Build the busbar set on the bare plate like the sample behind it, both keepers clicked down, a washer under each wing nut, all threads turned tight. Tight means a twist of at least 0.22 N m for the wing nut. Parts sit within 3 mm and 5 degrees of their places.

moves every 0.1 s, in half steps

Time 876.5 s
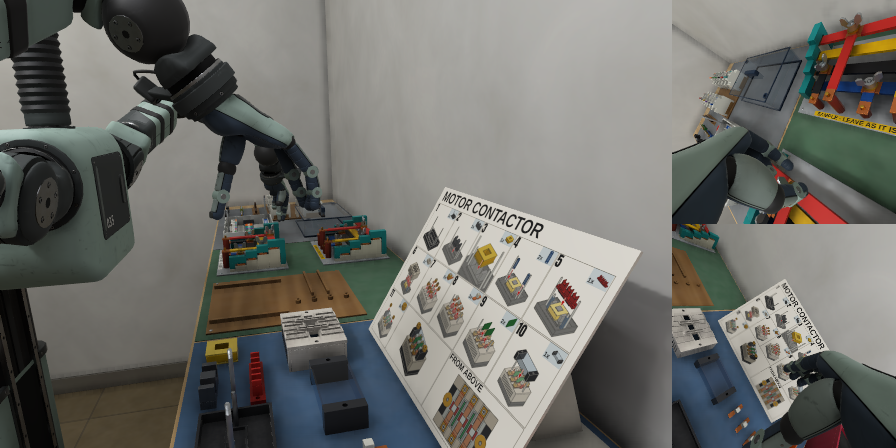C514 R482521369500600500589500546081t513490603i518589604m503590605r489590602e425494309 L459570568493599484488484402010t513476605i513445606m505464562r492466555e402486546

L469502505513452502500e547458462
L468498507513456500500e542464462
L469492510515460501500e539468465
L473490511514466498500e535476468
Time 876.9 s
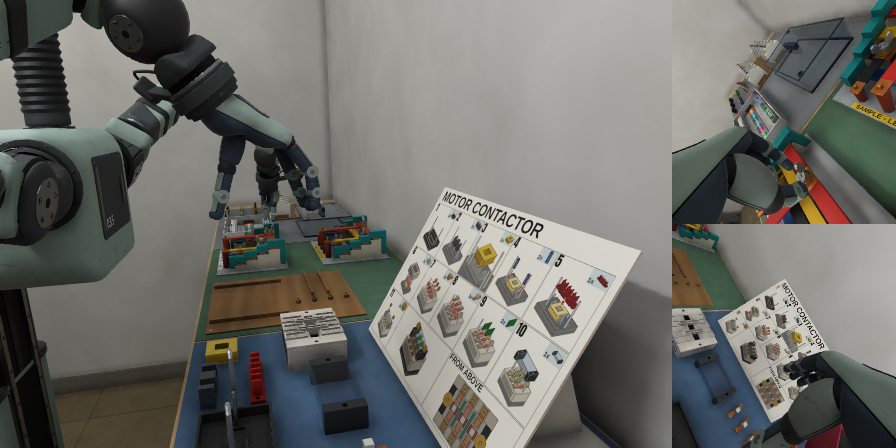C514 R482521369500600500589500546081t513490603i518589604m503590605r489590602e425494309 L453569570497600494520494402010t513476605i513445606m505464562r492466555e411478538

L477490511512472497500e528482473
L482492509510478498500e521488479
L487494505507486499500e516492485
L492496503504494500500
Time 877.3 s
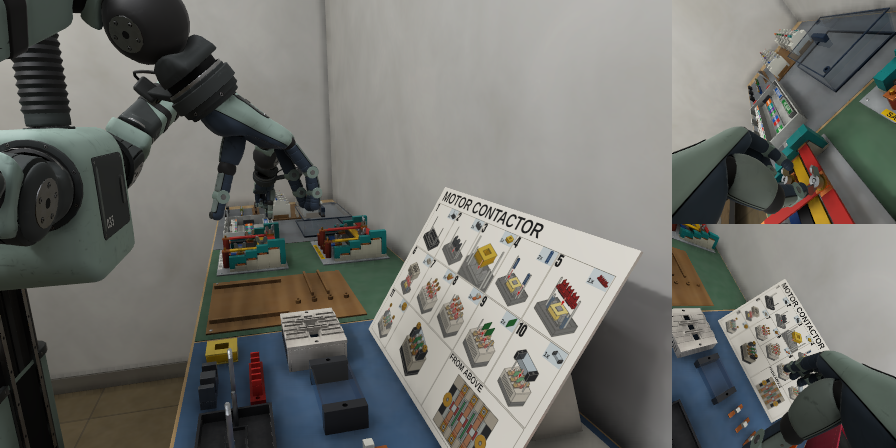C514 R482521369500600500589500546081t513490603i518589604m503590605r489590602e425494309 L450568572499600500533500406010t513476605i513445606m505464562r492466555e415474534

L497498501
hold
hold
hold
L498500499500496500500
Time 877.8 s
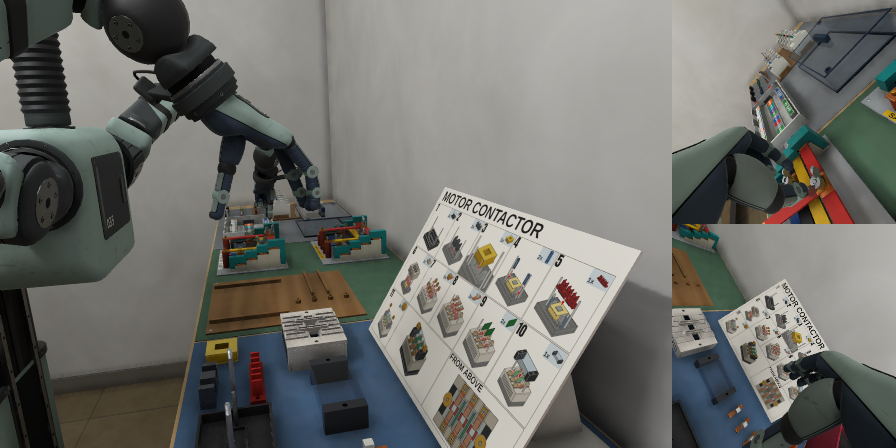C514 R482521369500600500589500546081t513490603i518589604m503590605r489590602e425494309 L450568572498600500533501406010t513476605i513445606m505464562r492466555e415474533

L498502499500492500500
L497518501
L497536501
L497542501
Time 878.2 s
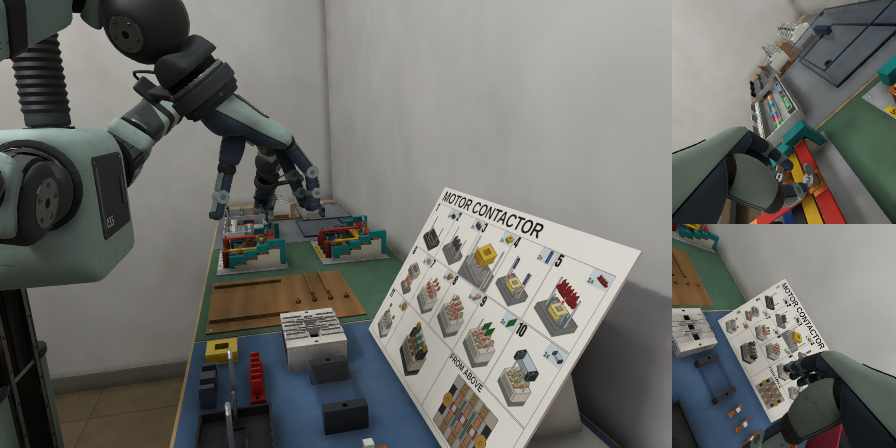C514 R482521369500600500589500546081t513490603i518589604m503590605r489590602e425494309 L450573572498600500536501407010t513476605i513445606m505464562r492466555e418477534

L498538499
L498530499
L498520499
L496510498
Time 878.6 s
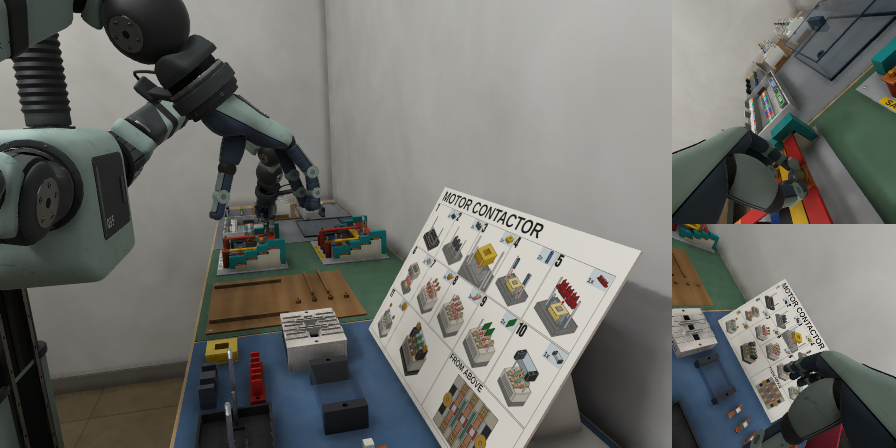C514 R482521369500600500589500546081t513490603i518589604m503590605r489590602e425494309 L450579572498600500536501407010t513476605i513445606m505464562r492466555e421481535

hold
hold
hold
Lt500495500i500504500
Lt500493500i500506500
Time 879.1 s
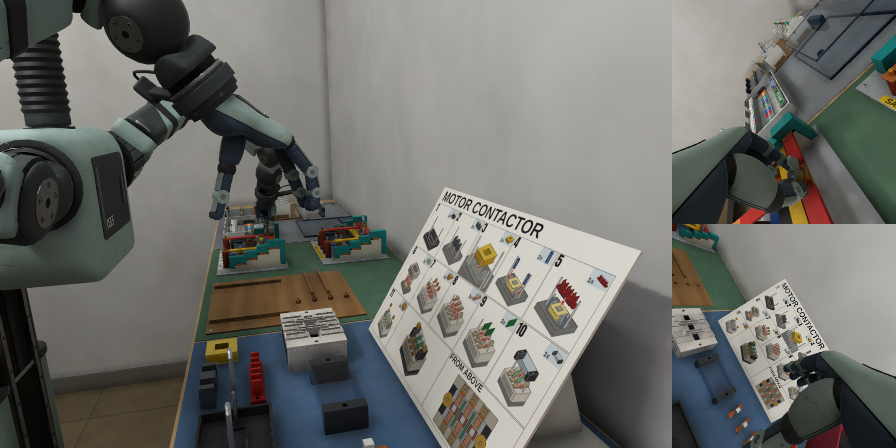C514 R482521369500600500589500546081t513490603i518589604m503590605r489590602e425494309 L450579572498600500536501407007t513475605i513447606m505464562r492466555e421481535

hold
Lt500494500i501505500
Lt500494498i501506498
Lt501489496i502512496m500500498r500500498
Lt501485494i502516494m500500497
Lr500500497
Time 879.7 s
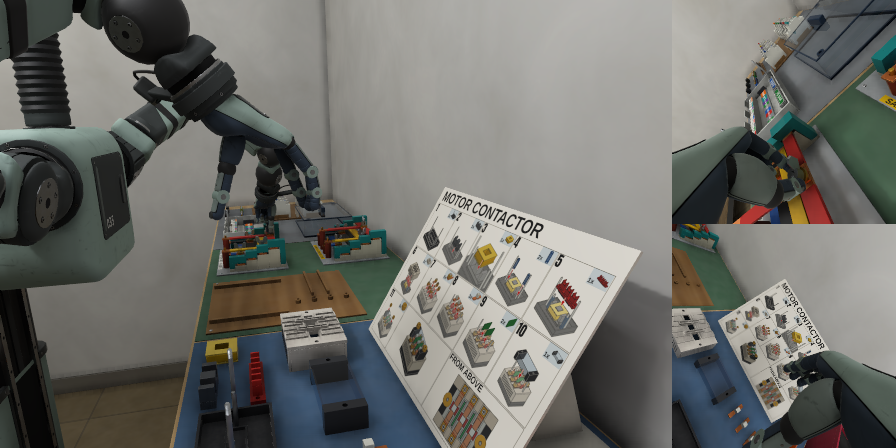C514 R482521369500600500589500546081t513490603i518589604m503590605r489590602e425494309 L450579572498600500536501407002t513471605i513450606m505463561r492466554e421481535

L498498499500524500500t501484494i503516494m500500497
L497498501498566499500m500500497r500500498
L497498501498594499500r500500498
L500498500498600499500t500487496i502514495m500500497r500500498e402482524
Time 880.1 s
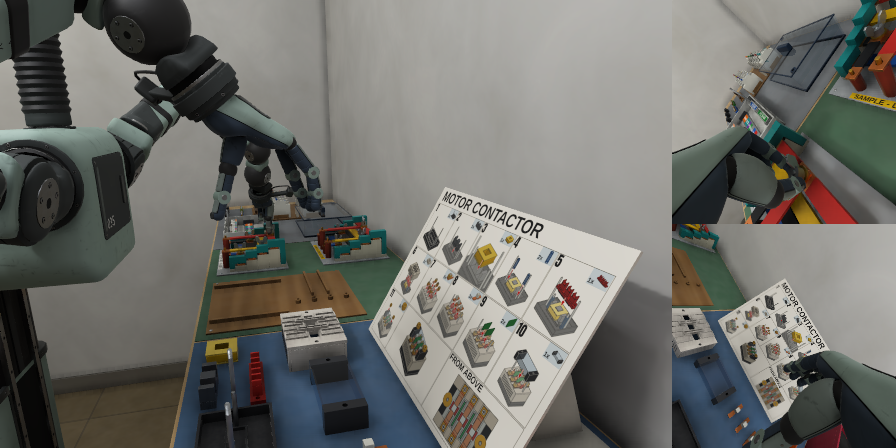C514 R482522369500600500589500546081t513490603i518589604m503590605r489590602e425494309 L450579572498600500497499400002t515471605i513450606m505463558r492466552e410478539

L500498500500602500500t497493498i501508497r500500498e420474506
L500496500500602500500t496491498i501510497m500500497r500500498
L501496498500602500500t495490496i502511496r500500498e442488501
L500498500501602498500t494488496i502513496m500500498r500499498e487490494
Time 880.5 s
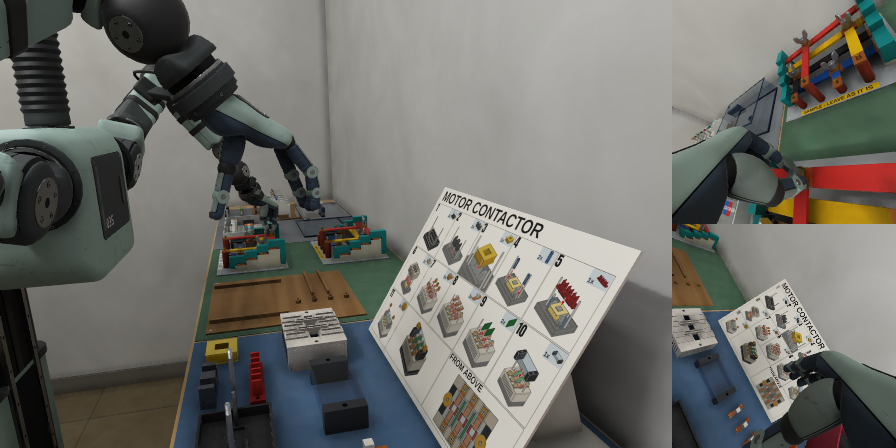C514 R482521369500600500589500546081t513490603i518589604m503590605r489590602e425494309 L450579572497600500431498428003t517471605i513449606m505463555r492466549e394474540

L497496501501604498500t495486495i503516494m500499498e531494490
L498496499500608500500t494485495i503517494e558512499
L497496496499606502500r500499499e560530509
L495496496499586502500t492486495
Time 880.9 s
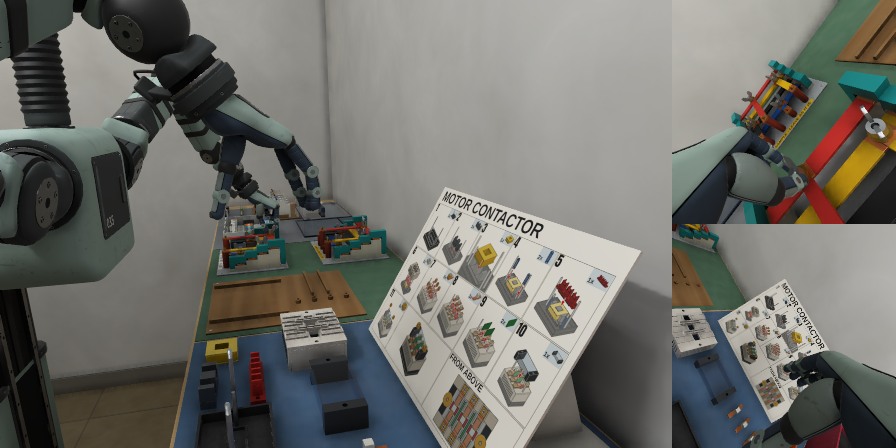C514 R482521369500600500589500546081t513490603i518589604m503590605r489590602e425494309 L450579573498600500400498493002t518470605i513449606m505462553r492465548e403476540

L495496496499558502500i503518493
L494496495500542500500
L494496495500538500500t489487495r500499499
L497496496500490500500
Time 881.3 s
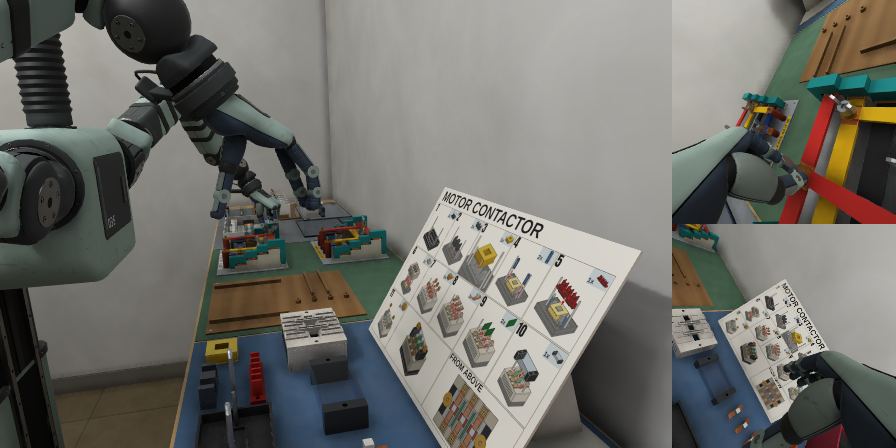C514 R482521369500600500589500546081t513490603i518589604m503590605r489590602e425494309 L450579573499600501404498528001t520469604i513448606m505462553r492464547e404481543

hold
hold
hold
hold
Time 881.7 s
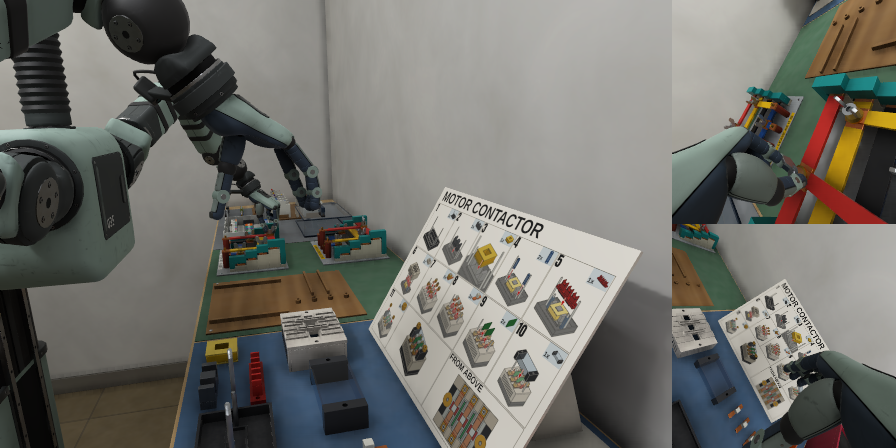C514 R482521369500600500589500546081t513490603i518589604m503590605r489590602e425494309 L450579573498600501401498517002t517469605i513448606m505462553r492464546e404479542

L496496498500488500500t494492497i502512496
L496496498500478500500t499499500i500502500
L499496497500472500500t500501500i500499500
L499494497500474500500
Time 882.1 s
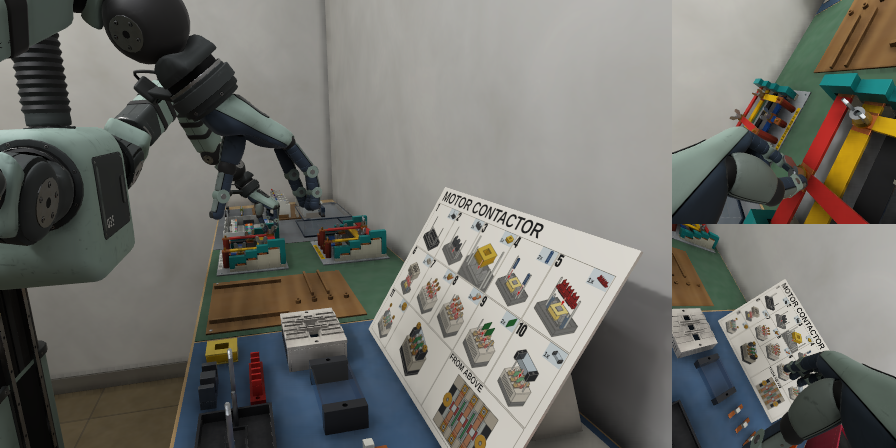C514 R482521369500600500589500546081t513490603i518589604m503590605r489590602e425494309 L450579573498600501400498504004t517470605i512446607m505462553r492464546e404477540

L498478499500484500500t500501500i500500499
L496460500i500499500
L482448505500494500500t500504500i499496500e501468474
L465446512500488500500t498505500i499497500m500500503r500502504e510468469
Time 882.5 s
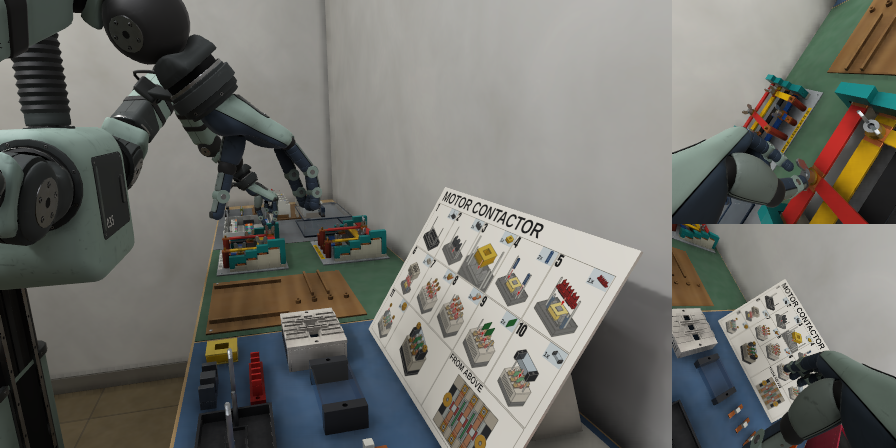C514 R482521369500600500589500546081t513490603i518589604m503590605r489590602e425494309 L449572573498600501400498495006t517472605i512445606m505462553r492464546e404472536

L446470521498484499500t497505499i500499499m500501505r500501504e512486484
L433500524498484499500m500501504r500501504e509508504
L440524525498486499500t497501500m500501505r500501505e499520517
L456534519500488500500i500501500m500499503
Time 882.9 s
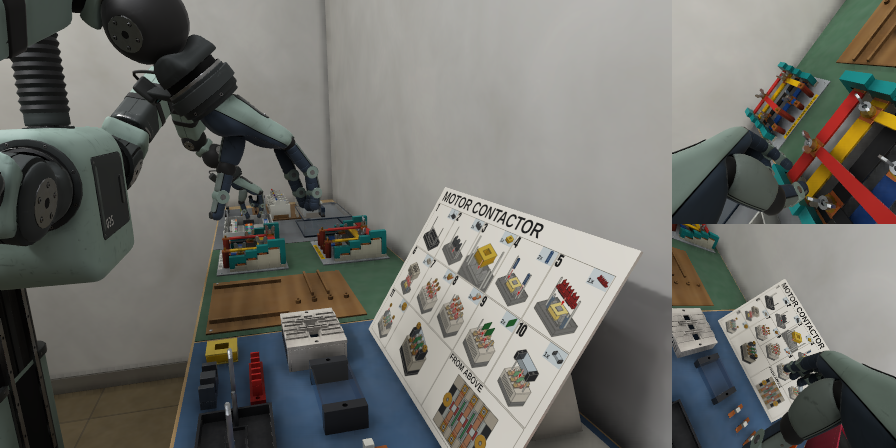C514 R482521369500600500589500546081t513490603i518589604m503590605r489590602e425494309 L437570578499600500401499483010t514476604i512444605m506463557r492465551e405471535

L473534511500492500500m500499503r500501504
L488526503500496500500m500500502
L496514498m500500502
Lr500500501
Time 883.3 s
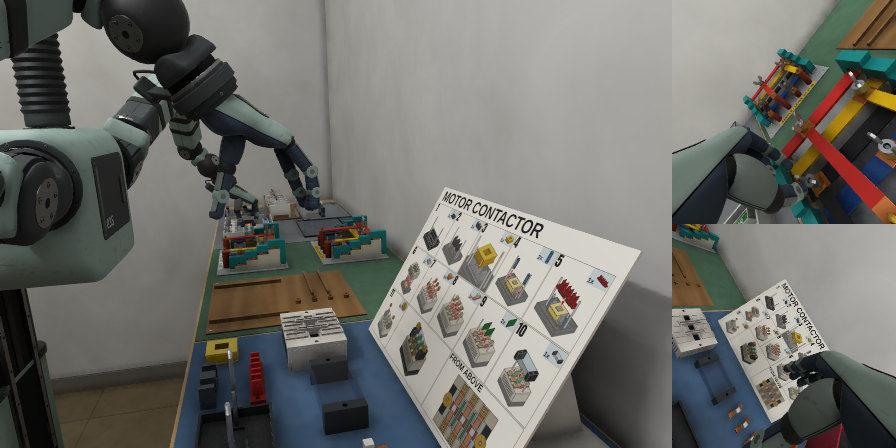C514 R482521369500600500589500546081t513490603i518589604m503590605r489590602e425494309 L434576580499600500402499480010t513476605i513444605m506463561r492466555e404475539

L498500499m500500502
hold
Lt500502500i500499500
L494500495t500505500i500496500
L491502491501500498500t500508500i500492500
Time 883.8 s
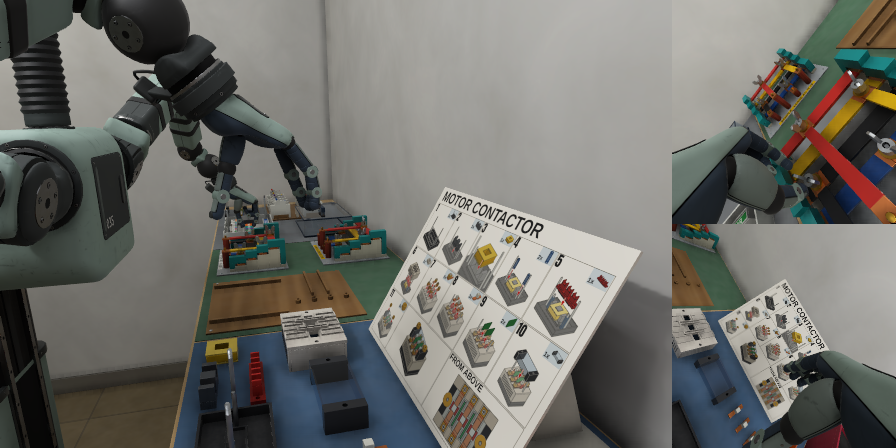C514 R482521369500600500589500546081t513490603i518589604m503590605r489590602e425494309 L433577579499600500402499480012t513478605i513444605m506463563r492466556e404475539

L489502490t500511500i500490500
L487502490t500511500i500489500
L487502490
L487504490
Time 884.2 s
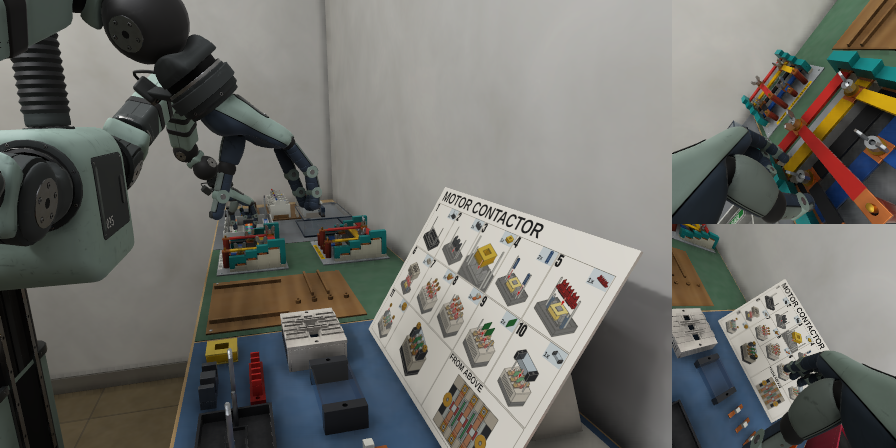C514 R482521369500600500589500546081t513490603i518589604m503590605r489590602e425494309 L431577577500600500402500479029t513489605i513432605m506463563r492466556e403475539

L489504490
L491504491
L492512494
L493520497
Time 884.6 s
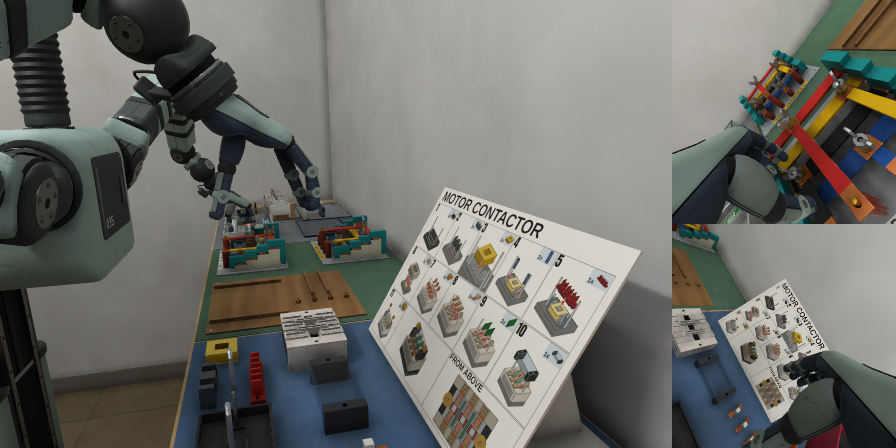C514 R482521369500600500589500546081t513490603i518589604m503590605r489590602e425494309 L429579576500600500402500480032t513491605i513430605m506463563r492466556e403475539

L480516491
L467506486
L460500501
L464498520
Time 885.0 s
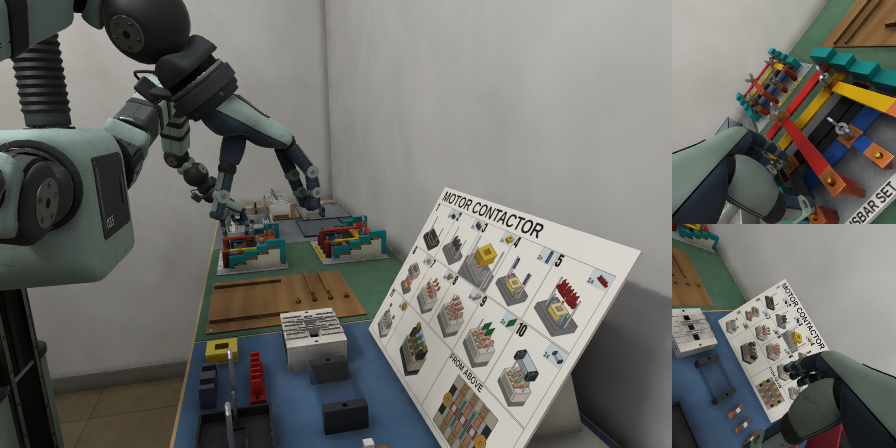C514 R482521369500600500589500546081t513490603i518589604m503590605r489590602e425494309 L424581575500600500402500480033t513491605i513429605m506463563r492466556e401477541

L479498539
L503500546i499503500
L525500536i498503500
L542500520
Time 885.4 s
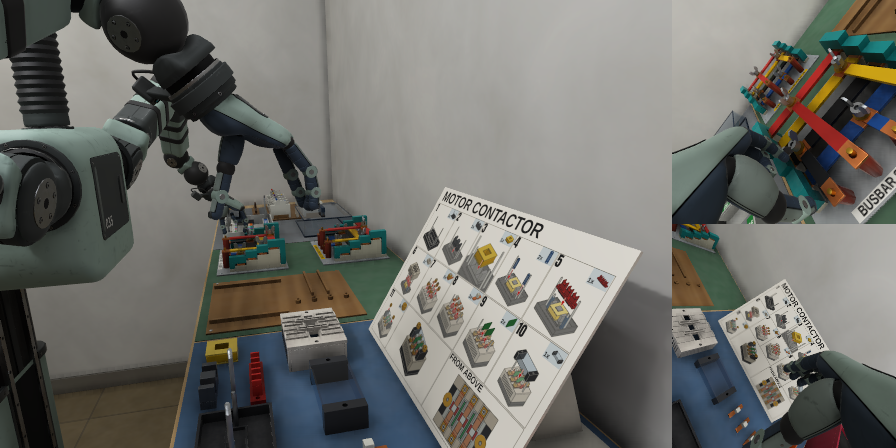C514 R482521369500600500589500546081t513490603i518589604m503590605r489590602e425494309 L424581582500600500402500480030t513491605i513433606m506463563r492466556e399480543

L545498495i499498500
L537498473i499496500
L517498459i500495500
L494498453i500494500
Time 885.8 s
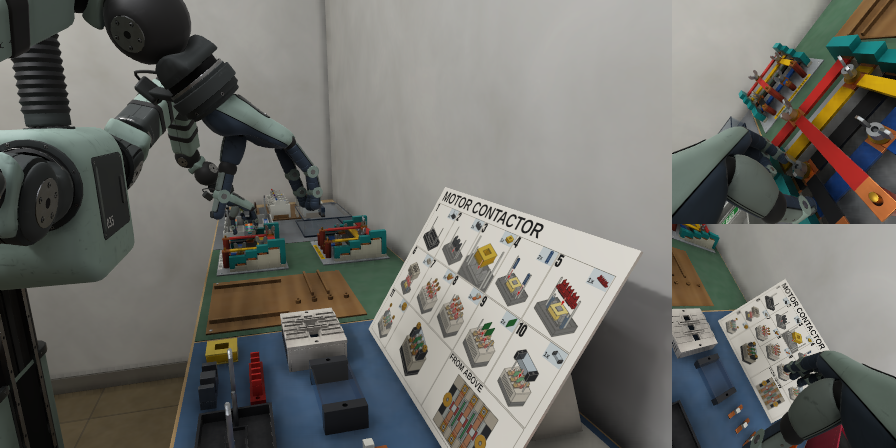C514 R482521369500600500589500546081t513490603i518589604m503590605r489590602e426494309 L431582579499600500402499479031t513491605i511432605m506463563r492466556e403478541

L470498461
L455498479i502499500
L452498504
L459500525i502505500
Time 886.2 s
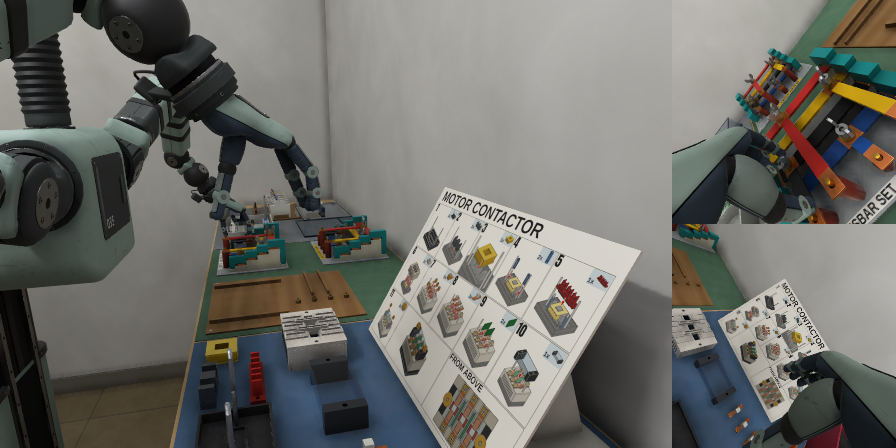C514 R482521369500600500589500546081t513490603i518589604m503590605r489590602e425494309 L424581575500600500402500480035t513491605i513423605m506463563r492466556e401477541

L479500539i500507500
L500498547i499508500
L523500540i499507500
L536500526i496506499
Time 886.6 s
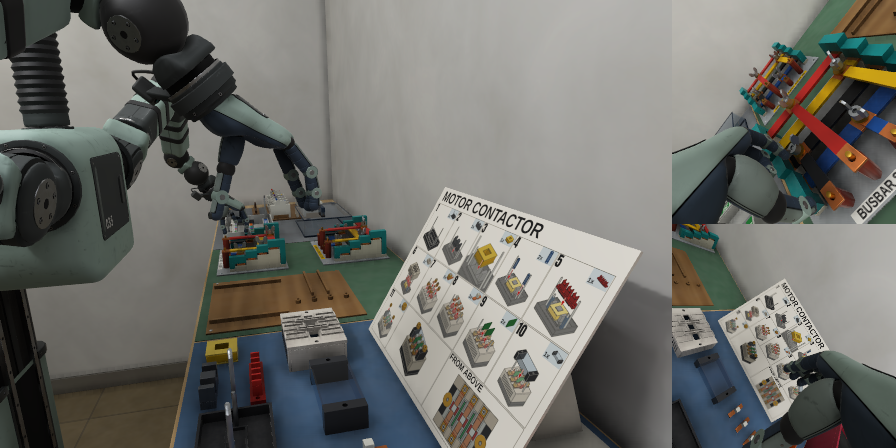C514 R482521369500600500589500546081t513490603i518589604m503590605r489590602e425494309 L424581582500600500402500480031t513491605i515433605m506463563r492466556e399480543

L543502498
L538500476i498497500
L519498460i499494501
L498498453i500493501
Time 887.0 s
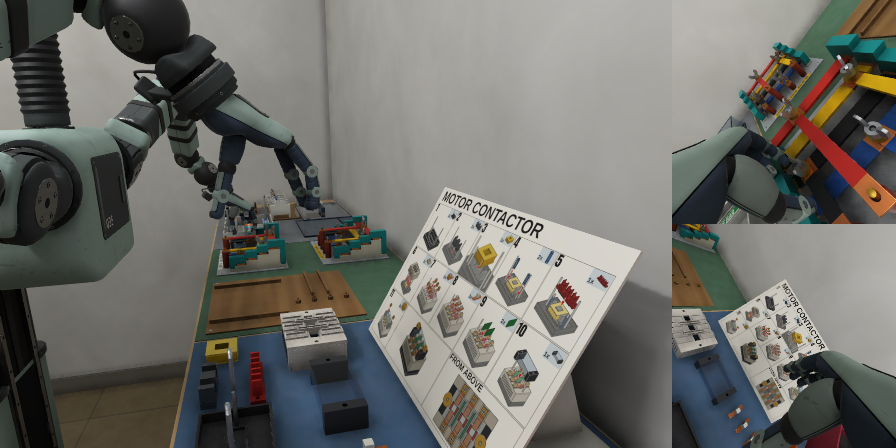C514 R482521369500600500589500546081t513490603i518589604m503590605r489590602e426494309 L431582579499600500402499479029t513491605i512436605m506463563r492466556e403478541

L472498460i500493501
L457498475i501497500
L451498501i502500500
L458500522i502505500
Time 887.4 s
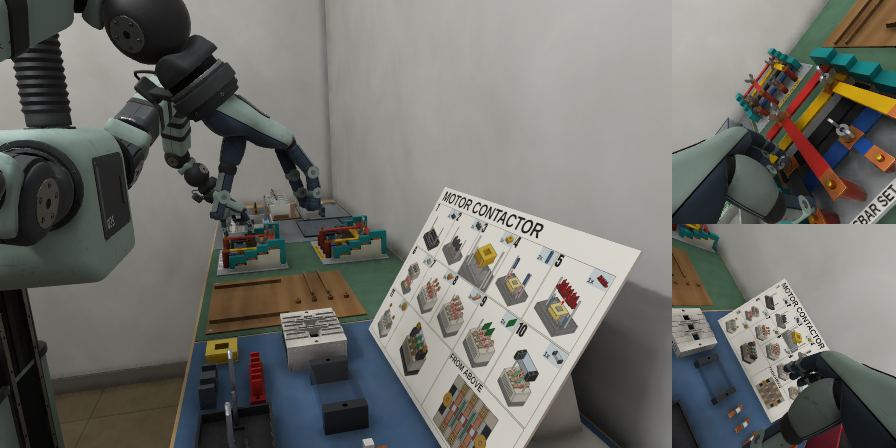C514 R482521369500600500589500546081t513490603i518589604m503590605r489590602e425494309 L426581574500600500402500479035t513491605i511424605m506463563r492466556e401477541

L477500540i501508500e497522516
L498500546i499509500e507522514
L521500539i499509500
L535502528i496508500
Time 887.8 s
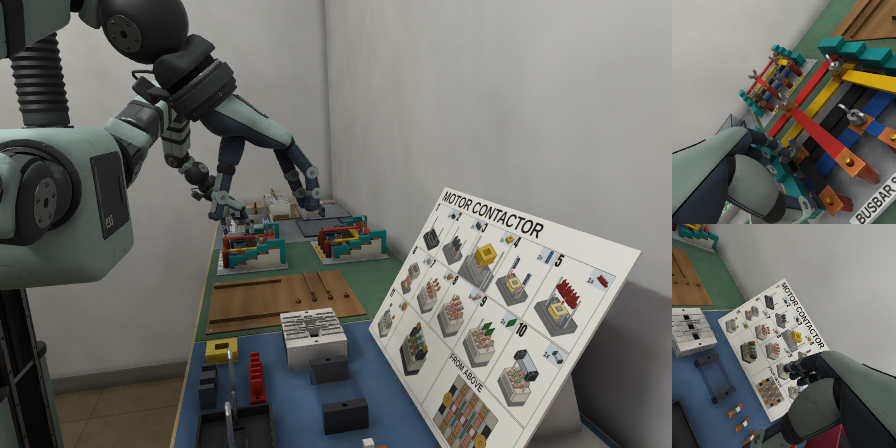C514 R482522368500600501589500546081t513490603i518589604m503590605r489590602e425494309 L425581581500600499402500481032t513491605i518430605m506463563r492466556e401481543

L538502509i495505500
L531502490i494498500
L516504472i496496500
L493500459i499496500
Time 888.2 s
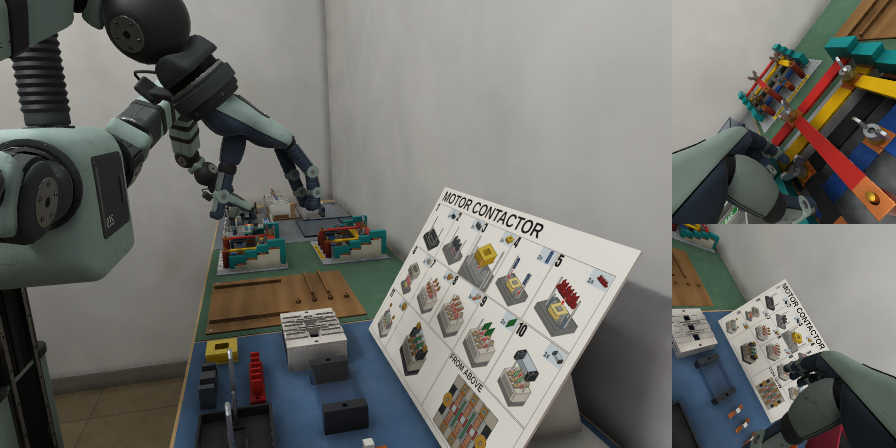C514 R482521370500600500589500546081t513490603i518589604m503590605r489590602e426494309 L431582579500600500402499480030t513491605i512435605m506463563r492466556e405479541

L469496463i500496500
L456496477i501497500
L454500503
L459500525
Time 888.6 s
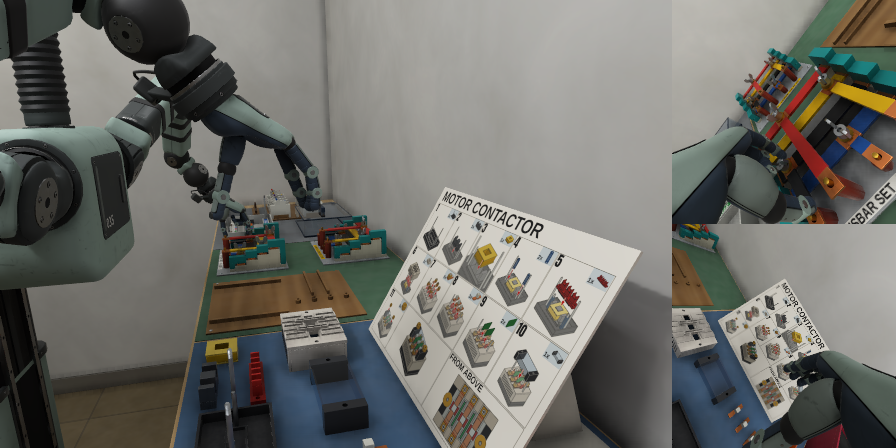C514 R482521369500600500589500546081t513490603i518589604m503590605r489590602e425494309 L424582574500600500402500480034t513491605i513427605m506463563r492466556e403478541

L478500541i501505501
L501500545i500506500
L527500537
L542500520i498500500
